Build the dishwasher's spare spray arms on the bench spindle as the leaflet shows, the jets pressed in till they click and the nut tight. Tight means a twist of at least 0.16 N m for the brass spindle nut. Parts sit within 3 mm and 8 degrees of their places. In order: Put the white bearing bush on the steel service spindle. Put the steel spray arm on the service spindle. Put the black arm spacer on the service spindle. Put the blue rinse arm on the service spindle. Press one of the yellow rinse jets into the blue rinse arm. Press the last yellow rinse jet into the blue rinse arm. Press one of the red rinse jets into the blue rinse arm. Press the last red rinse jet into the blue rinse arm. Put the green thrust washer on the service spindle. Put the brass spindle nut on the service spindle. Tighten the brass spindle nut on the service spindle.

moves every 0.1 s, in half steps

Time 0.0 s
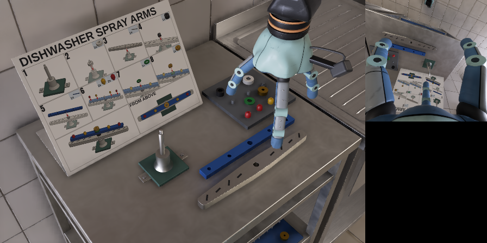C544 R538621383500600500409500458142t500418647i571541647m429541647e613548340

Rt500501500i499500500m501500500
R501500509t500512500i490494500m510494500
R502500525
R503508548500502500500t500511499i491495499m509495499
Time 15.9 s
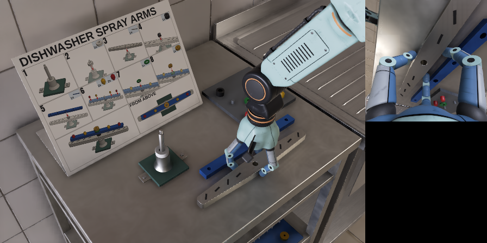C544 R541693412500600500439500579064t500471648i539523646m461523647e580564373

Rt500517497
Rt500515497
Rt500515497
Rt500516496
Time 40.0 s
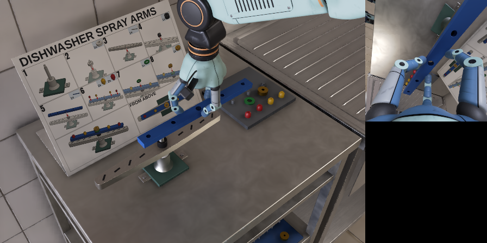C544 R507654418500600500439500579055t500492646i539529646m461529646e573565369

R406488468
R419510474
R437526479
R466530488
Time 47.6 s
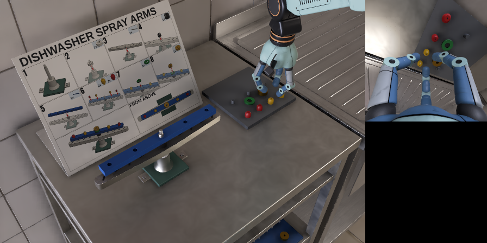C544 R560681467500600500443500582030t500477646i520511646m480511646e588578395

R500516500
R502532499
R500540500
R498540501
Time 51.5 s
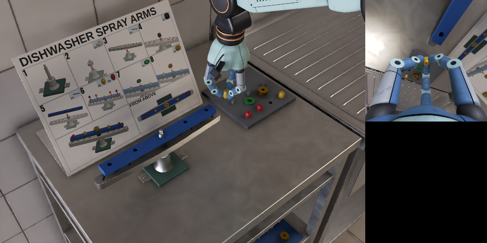C544 R523662441500600501440500580010t500487645i512507645m489506645e576569379

R427476445498498501500
R424484444
R427496449500498500500
R439512456
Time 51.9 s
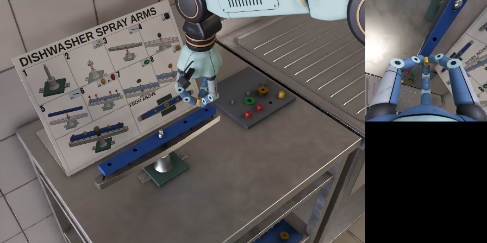C544 R507658429501600501439500580010t500487645i512507645m489506645e570570375

R456522469498498501500
R480522484
R494516494
hold
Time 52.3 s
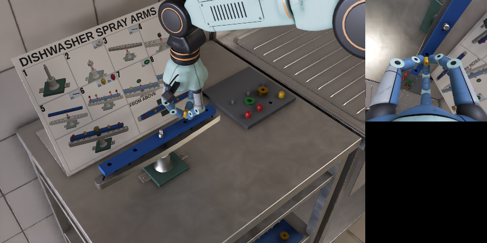C544 R501662425500600500439500579010t500487645i512507645m489506645e566573374

R500502500
hold
hold
Ri483489489m518491489
hold
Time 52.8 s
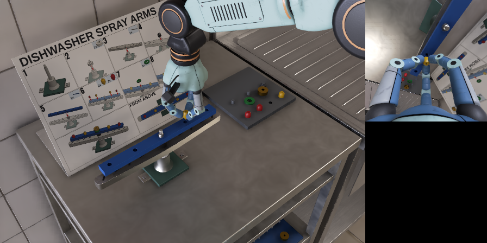C544 R501663425500600500439500579010t500487645i512506645m489506645e566573375

hold
R494506494
R490514492499500503500
R495518496494500509500
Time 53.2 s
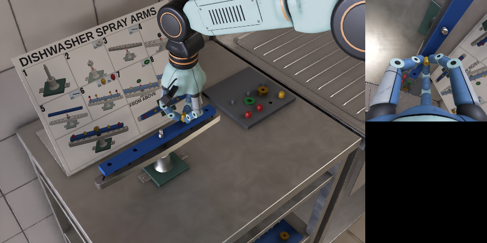C544 R499665424498600499439500579010t500487645i512506645m489506645e565573374

R504518502486500516500
R510512508490500514500
R510506508495500508500
R505504504
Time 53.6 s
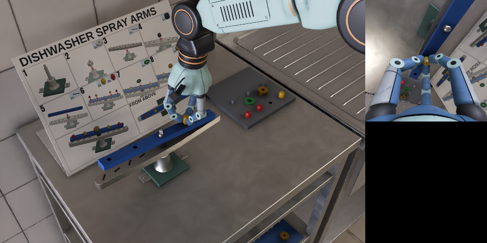C544 R501667425490599493439500579010t500487645i512506645m489506645e568573377

R501506502498500501500
hold
hold
hold
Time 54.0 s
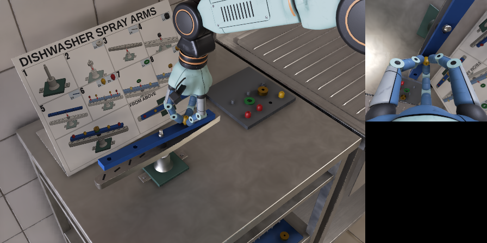C544 R501667425490599492439500579010t500487645i512506645m489506645e568573377

R500510500
R499520498
R499524498
R500524500
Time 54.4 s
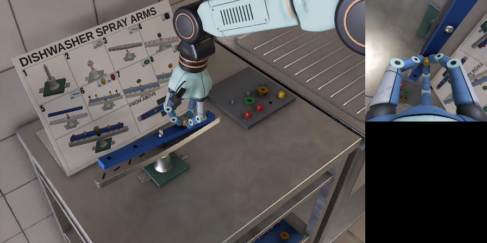C544 R501669425489599493439499579010t500487645i512506645m489506645e568573377

R500520500
R499518498
R499510498
R500500496501500494500
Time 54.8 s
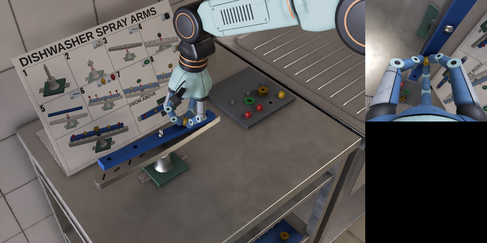C544 R501669425490599493439500579010t500487645i512506645m490506645e568573377

R496492493507500488500
R492484491512502482500
R493484493514502484500i482490489m518490488
R497492495511502488500
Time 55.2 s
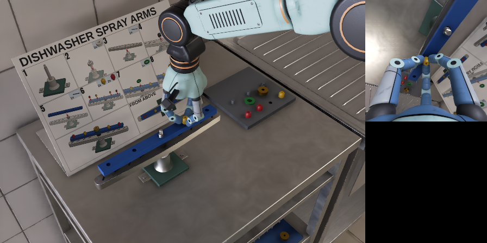C544 R500666424501600501440500580010t500487645i512506645m489506645e565573375

R499498498502500496500
R500502500498500504500
hold
Rt500509496i488493493m513494493
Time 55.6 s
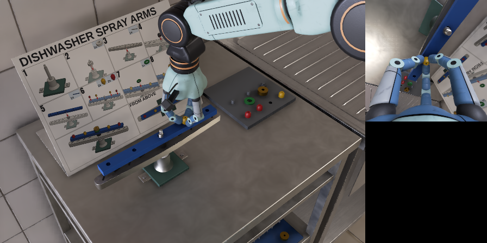C544 R500666424500600501440499580010t500487645i512506645m489506645e565573374

hold
R500500500
hold
hold
Rt500505498i494496497m507497497
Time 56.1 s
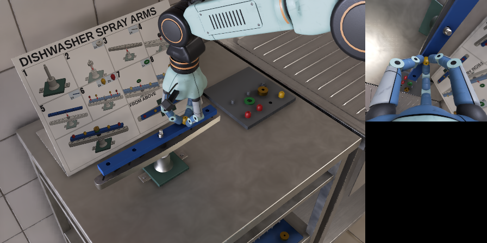C544 R500666424500600501440499580011t500486646i512506645m489506645e565573374

Rt500499500i499500500m501500500
Rt500498500i502501500m498501500
R499498498t500496500i503502500m497502500
Rt500493500i506504500m493504500
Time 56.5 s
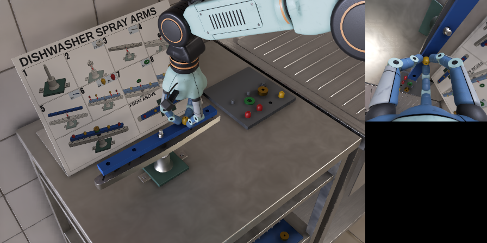C544 R500666424500600501440499580017t500483646i515508646m486507646e565573374

R500500500t500493500i506504500m492505500
Rm494504501
Ri502502501
hold
R500498500t500500501
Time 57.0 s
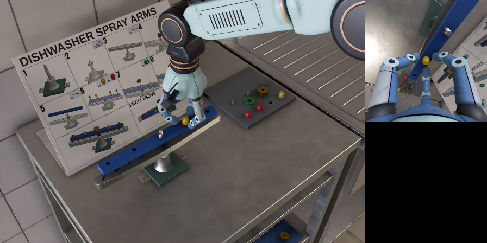C544 R500666424500600501440499580031t500477646i520511647m480512647e565573374

R500490500
R503480501
R508468505498498501500
R518458512498496501500
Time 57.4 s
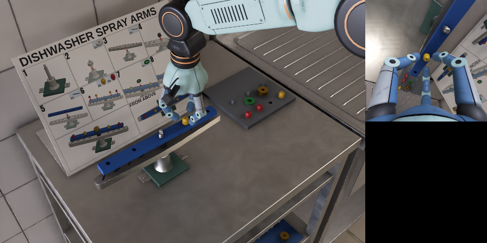C544 R501662424500600500439500579031t500477647i520512647m480512647e567572374

R535458525500494500500
R558464541500490500500
R575476554499486498500
R582490561499486498500
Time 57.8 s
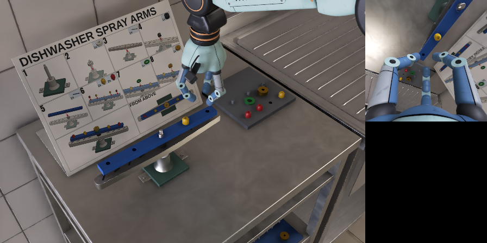C544 R513654432499600500433500575031t500477647i520512647m480512647e574568375

R581506562502486499500
R579518561502484499500
R581526560500484500500
R578530559500484500500
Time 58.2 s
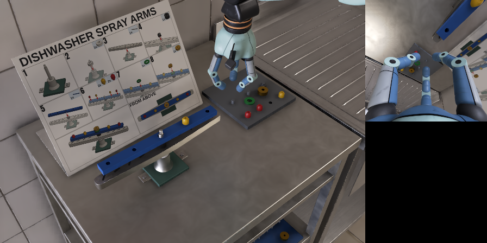C544 R531658446499600500425500566031t500477647i520512647m480512647e580568380

R577532557502484499500
R579534556501482497500
R578538555501484497500
R574542557502484499500
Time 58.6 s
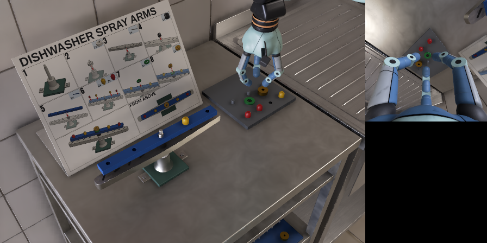C544 R548665458500600500417500556031t500477647i520512647m480512647e585571387

R572546556500484500500
R570546557500486500500
R564544552502488499500
R555542541502490499500
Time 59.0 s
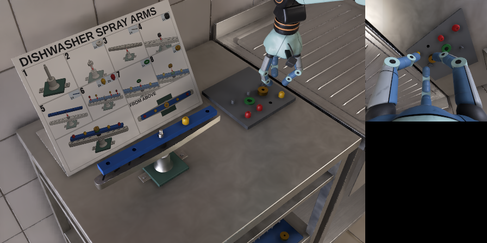C544 R563675470500600499412500547031t500477647i520512647m480512647e590577396

R539534527502492499500
R521524515
R508514505
R501506502
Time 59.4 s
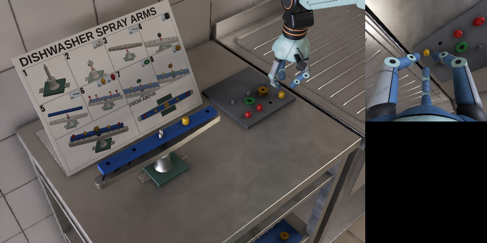C544 R569681474500600500410500544031t500477647i520512647m480512647e591580399

hold
hold
hold
R500500500500498500500
hold
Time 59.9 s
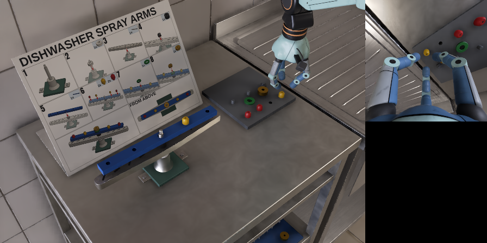C544 R569681474500600500410500543031t500477647i520512647m480512647e591580399

hold
R500514500
R498530501
R498538501
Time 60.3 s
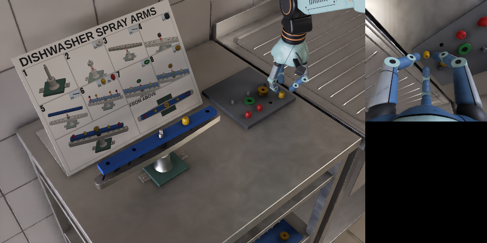C544 R569685474500600500410500543031t500477647i520512647m480512647e591582400

R498538501
R498532501
R499522498
R499510498
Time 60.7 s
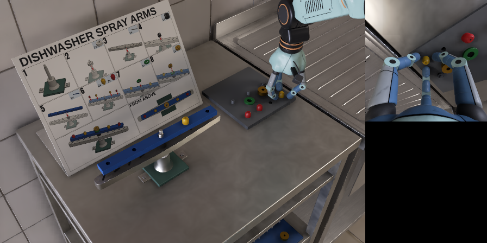C544 R568691475500600500410500543031t500477647i520512647m480512647e590585403

hold
Ri501500500
Rt500499500
Rt500506500i496497500m505497500
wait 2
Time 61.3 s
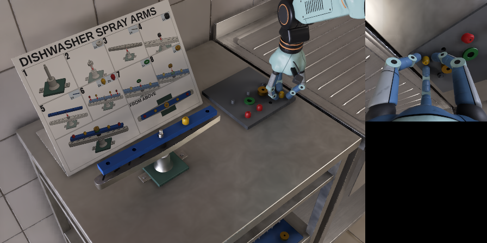C544 R568691474500600500410500543024t500481647i518510647m482510647e590585402

Rt500506500i495498500m505497500
Rt500506500i495498500m505497500
Ri495498500
Rt500501500i495497500m500500499
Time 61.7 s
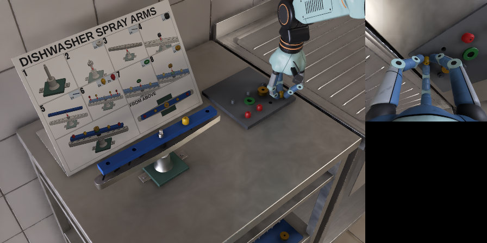C544 R568691475500600500410500543014t500486647i513508647m486508647e590585402

Rt500506497i493495496m508496496
Rt500512493i486491491m515492491
Rt500517490i481488486m520489487
R500504500m519490488
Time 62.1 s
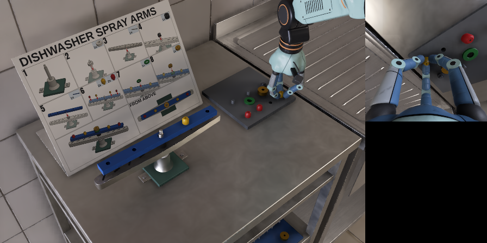C544 R568691474500600500410500543010t500488646i512507646m488507646e590585403

hold
Rt500515492m518490489
Ri482488488
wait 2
R497490499
R496476498
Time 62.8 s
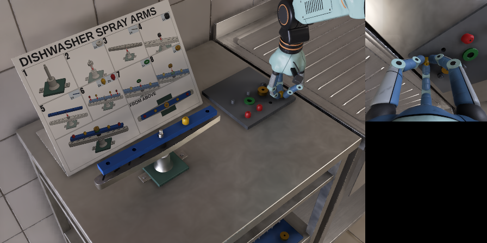C544 R568690474500600500410500543010t500488646i512507646m488507646e590584402

R490462492500502500500
R482454483500504500500
R462442470500506500500
R443432456500508500500
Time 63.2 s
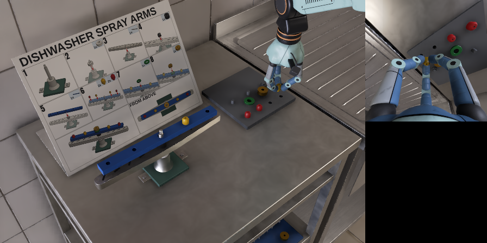C544 R563680471500600500411500545010t500488646i512507646m488507646e589579397

R433436448500510500500
R429446446498510501500
R428458444498510501500
R426462443500510500500
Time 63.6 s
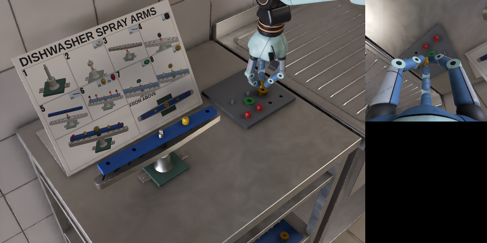C544 R548668459500600501415500552010t500488646i512507646m488507646e585571387

R422464441500512500500
R422466441498512501500
R420468442498512501500
R417474441498512501500
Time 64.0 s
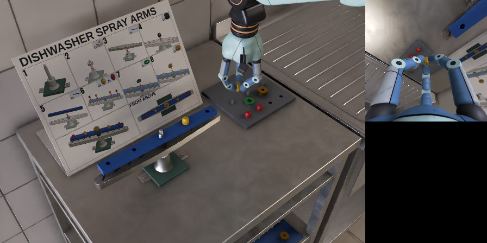C544 R531660446500600501420500559010t500488646i512507646m488507646e580568380

R417480441498512501500
R418484443498512501500i482487488
R419484440500512500500
R418484439500512500500
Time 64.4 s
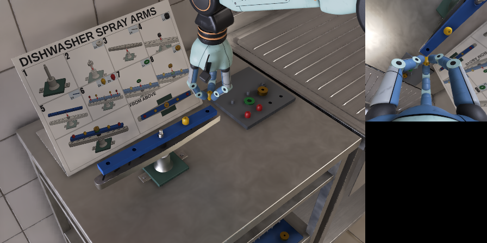C544 R513656433501600501426500567010t500488646i512507646m488506645e573569375

R416486435498510501500t500511495i487491492m511493494
R417492434498510501500t500511494i486490491m512493493
R417500437498512501500
R416504440499512503500t500511494i487491492m512494494
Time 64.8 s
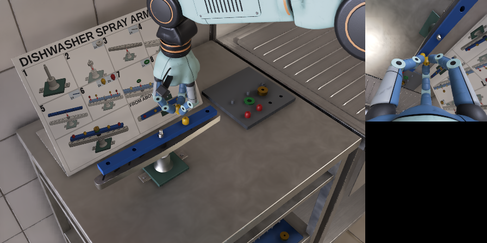C544 R494654419501600500432500573011t500488646i512507646m488506646e564572371

R416506440501510502500t500513493i485490490m513492492
R417506441500508500500t500514492i483489488m515491491
R428516451498508501500t500511495i487491492m512493494
R445526462498506501500t500512494i486490491m513493493
